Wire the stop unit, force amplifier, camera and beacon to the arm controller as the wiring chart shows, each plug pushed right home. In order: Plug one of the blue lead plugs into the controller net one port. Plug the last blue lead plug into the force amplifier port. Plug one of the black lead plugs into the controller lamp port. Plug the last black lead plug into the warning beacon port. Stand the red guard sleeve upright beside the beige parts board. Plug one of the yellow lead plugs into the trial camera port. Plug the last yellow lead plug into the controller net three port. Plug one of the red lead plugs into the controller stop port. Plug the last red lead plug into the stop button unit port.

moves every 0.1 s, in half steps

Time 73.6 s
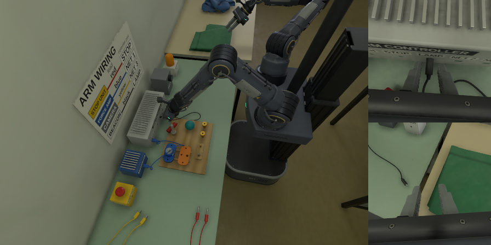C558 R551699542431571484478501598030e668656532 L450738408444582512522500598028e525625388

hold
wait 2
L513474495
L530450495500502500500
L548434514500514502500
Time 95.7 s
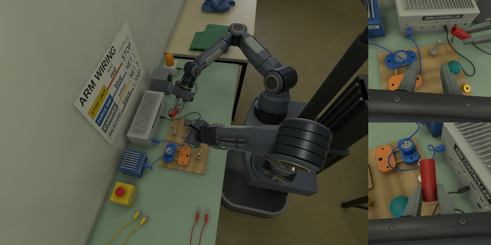C558 R473717401458565436414494550024e556669487 L486699363446571545548482586041e554599296

R510482500467486526500 L505466577526474480500
R510484498472488521500 L508470564521480483500
R510486498475488516500 L509472555519482483500
R510488498477488516500 L506472554519484485503
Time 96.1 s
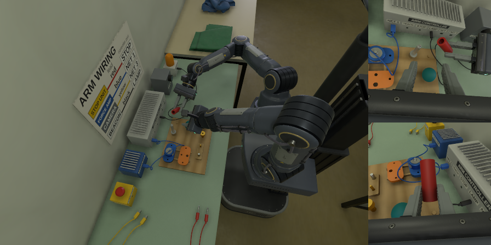C558 R474714401457544421411491544024e564690491 L487693376448571548532464588044e557597308

R512484499471486517500 L500478570519480485500
R515478501462484521500 L491490586521478483500
R515478505460484522500 L485506579515484486500e466510557
R513482503467488518500 L482520547508492492500e427516503
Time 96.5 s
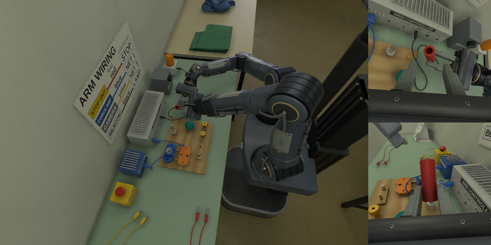C558 R477710402461517409408488537024e570714486 L484693392449570550517451586044e557597323

R508486498478492513500 L482516519e429516475
L491506506502500502504e461510480
Le488504492
R503498497500498500500 Le498500498
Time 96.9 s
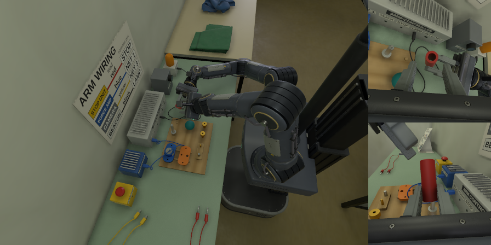C558 R478709402463509407407487536024e571721482 L482695393449570550516450585044e548599320

R502498498 Le500500498
L502498498500500500504e500500500
L502498498500500500497
hold
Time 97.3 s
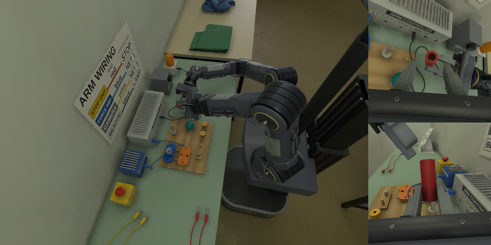C558 R478709402464509407407487535024e571721482 L482695393449570550516450585045e548599320

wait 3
R501500496
L503498497
R503498495
hold
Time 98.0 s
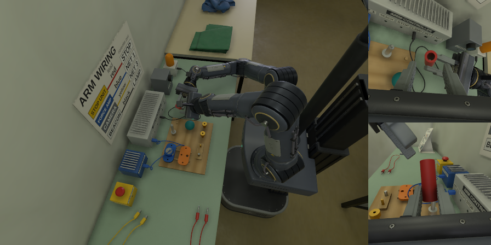C558 R478709402464509407407487535024e570721482 L483695393449570551516450585045e548599320

R502498498
hold
L498506502500500500496
L491516512
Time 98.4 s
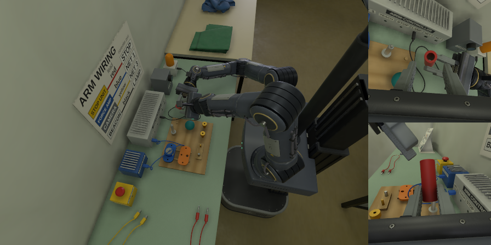C558 R478709401464509407407487535024e570721482 L483695394449570550516450585045e547599320

L484526520500500498494
L480526521500500498504
L482524521
L485520516
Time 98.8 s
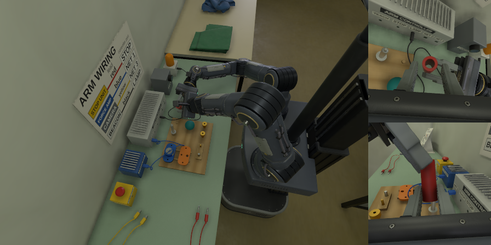C558 R478709401464509407407487535024e570721482 L478701399450571550516451585039e539603323

L490516510
L495506505
hold
L502498498502500502503
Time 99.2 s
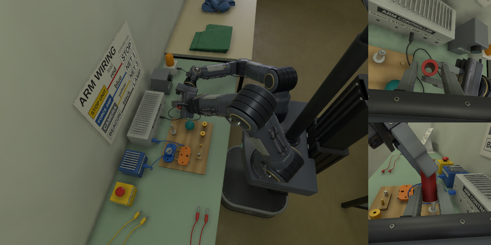C558 R478709401464509407407487535024e570721482 L477703400450570550516450585039e535605324

L502498498502500500461
L501498496500500500500
hold
hold
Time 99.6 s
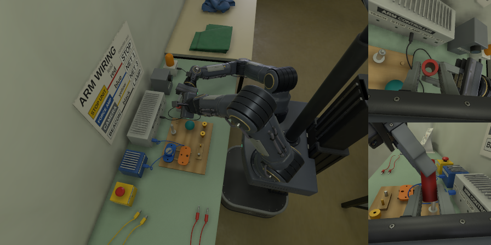C558 R478709401464509407407487535024e570721482 L477703400450570550516450585024e535605323

hold
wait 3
R502500498500500500520
hold
hold
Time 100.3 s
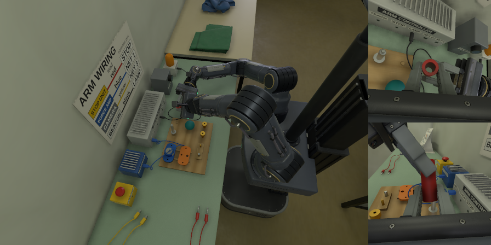C558 R478709401464509407407487535024e571721482 L477703400450570550516450585023e535605323

L502498500
hold
hold
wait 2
R512496526
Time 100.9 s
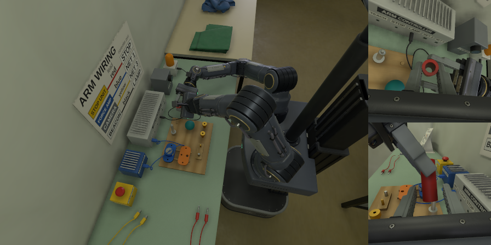C558 R478709401464509407407487535044e570722482 L477703400450570550516450585023e534605323

R522492552502502500503
R532490575507512496500
R532490577514524491495 L500502498498502500500
R522492567519534485500 L496516499488506503500
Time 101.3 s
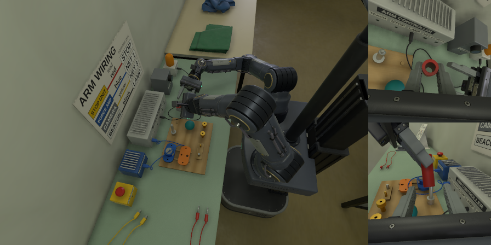C558 R483708415456514411410488542047e582717487 L477703400450570550516451585023e535605324

R508492554522542481489 L490532502477514507500
R488492554524546478500 L487546505467520510500
R473492560521546477500 L482552504464522512500
R475492559519546475500 L481550504462522515500
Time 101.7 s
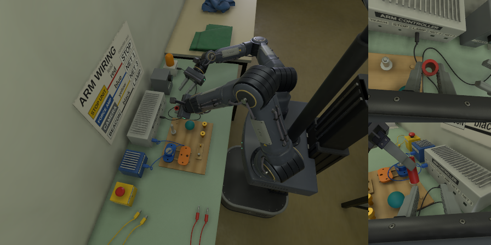C558 R482707426438533429423492563036e591694496 L475710401451576543528467590023e542607344

R487490552518548473497 L482554502460522513500
R513490538514546472507e511298483 L484554500466520512500
R537490526510544473500e515310460 L485558499472516511500
R558490513508544472500e523318439 L489554496483510506500
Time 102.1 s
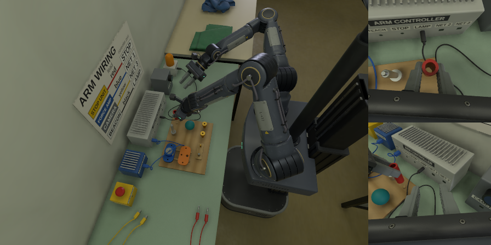C558 R482705436427555460450496586033e593654494 L470724402450582529544496590023e548617366

R573490506506544472500e527332420 L498542498493504504500
R576492501504540474500 L502526498498502500500
R569492498503532479500
R549494499503520485500 L502500500500500500500
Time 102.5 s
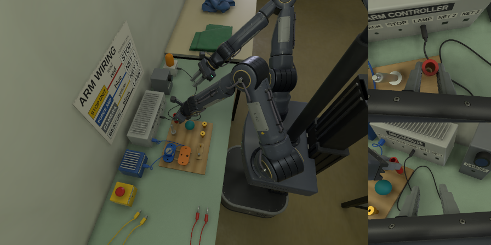C558 R497703437430569482474499597033e599625478 L470730402450582527547500588023e544620367

R524498499501510494500
hold
R500500498
hold
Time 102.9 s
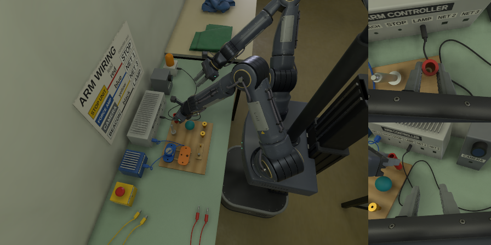C558 R500703438431571485478500598033e601622475 L470730402449582526546500589023e544620367

hold
L501510496
L501520496
L501520496
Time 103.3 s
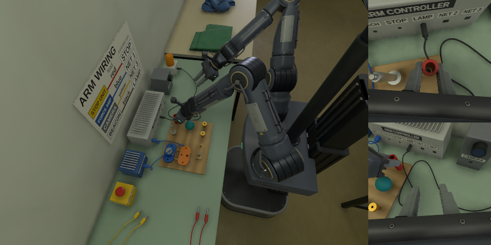C558 R500703437431571485478500598033e601622475 L470732402449582526546500589023e540621366

L502514498
L502512498
L502510498
L502506500
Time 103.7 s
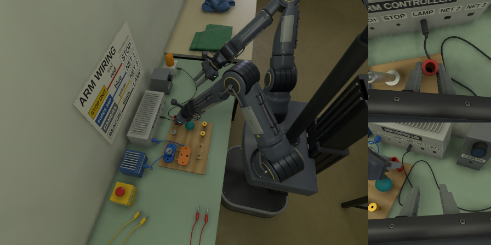C558 R499703437431571485478500598033e601622475 L470735401449582526546500589023e536621363

L502504498
hold
hold
L502504498500500500523
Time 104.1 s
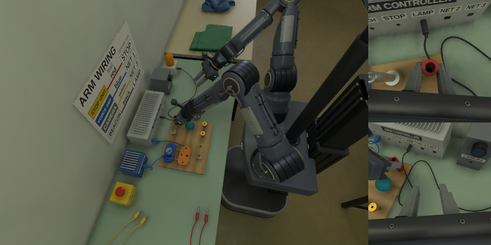C558 R500703437431571485478500598033e601622475 L470735401449582527546500589023e536621363

hold
hold
hold
hold
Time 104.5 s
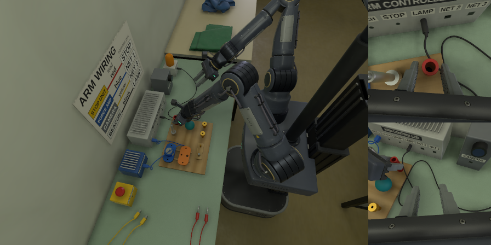C558 R499704437431571485478500598033e601622475 L470736401449582526546500589044e535621363

hold
hold
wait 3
R478492485498492498500e478522521 L512474491
R454486468495482497500e455550543 L525446482500502500503
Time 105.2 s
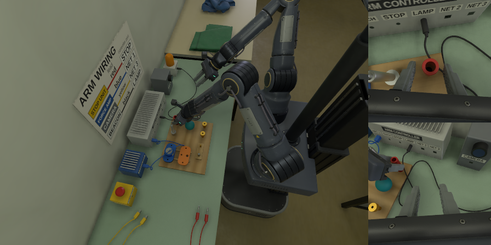C558 R498703437431571483477500597033e599623477 L470734401449582526546500589046e537620363

R430478446493472497500e428582562 L531422466
R420474428491464496500e405602561 L528418444500502502494
R422470411488456494500 L507436412503494503500
R433466396488450492500 L481462383503486505486
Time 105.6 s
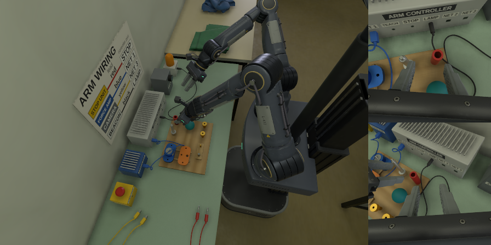C558 R484699426439571466458507590033e581642488 L475720393449581528548500588048e547608353

R459464386488448492500 L464480369501480506500
R480462379488448492500 L461484365501478506497
R482464385490450490500 L462490371501474506500
R469464390491450490500 L462496371501466506500
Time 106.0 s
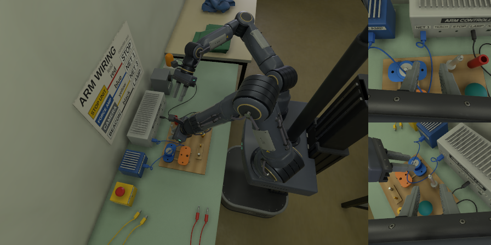C558 R476691400464570439426518565033e557656485 L467715364441578520532500595032e538604328

R454466391491448488500 L461504367501458506500
R448466397493450487500 L463510365501450506496
R447468403495452487500 L469512364501442506500e482510494
R451468411495454489500 L474512362499434506500e483512516
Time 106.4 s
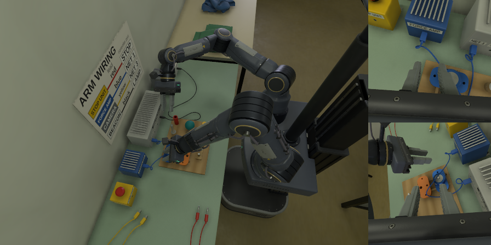C558 R465684378496569427410529533033e531663464 L459717336435576499498500600028e534605320

R461474427496462491500 L474516360497426505500
R471480443496472493500 L470522359497420505500
R483488471 L461524365497422505500
R495496489500496500500 L455528369495426505503
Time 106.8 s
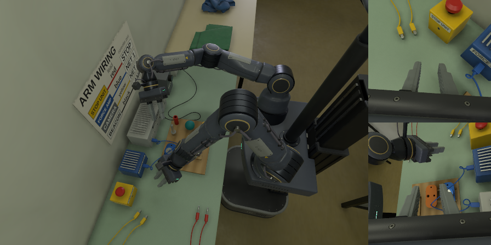C558 R459680366516566427407535512033e518663441 L453722307443574464447500585028e526610326

R500498502 L454540379495436505500
L458552399497452505500
L468556431498472502500
L478556460498488500496
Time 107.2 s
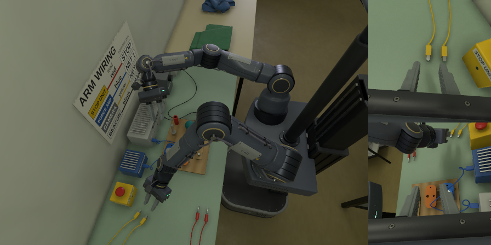C558 R459680366515567427407535512033e518662441 L444732286458571444420500560031e511624326

L491536488
hold
L500498502500500502500
hold
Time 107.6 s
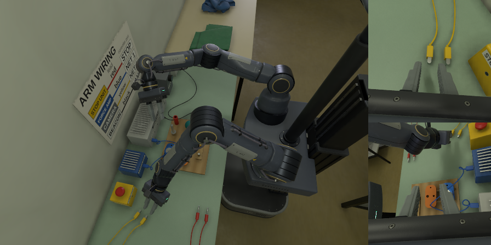C558 R459680366515567427407535512033e518662441 L443736284458571443420500559027e508628327

hold
L502498502
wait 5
R505498503 L502498502
hold
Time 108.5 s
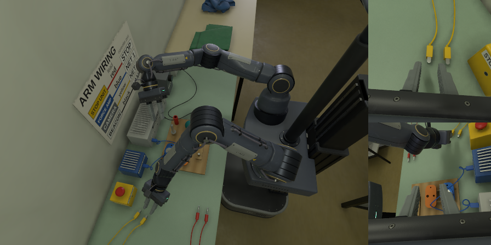C558 R459680366515567427407535512033e518662441 L443736284458571443419500559027e508628327

hold
L502498502
hold
L502500500500500500493
L496510491
L488522482
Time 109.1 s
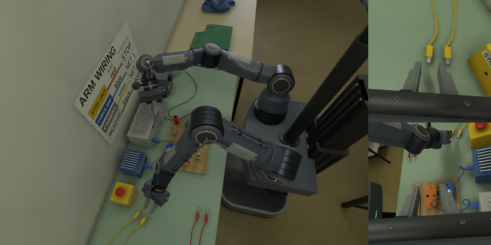C558 R459680366515567427407535512033e518662441 L442737284458571443419500559025e508629327

L484532475498500500500
L486534475
L487528478
L487524480
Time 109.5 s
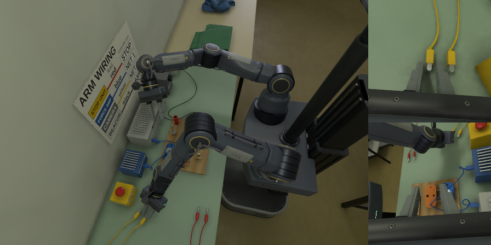C558 R459680366515567427407535512033e518662441 L439744279458571443419500559020e503636326

L493514489
L499504496
hold
L502498500500500500480
hold
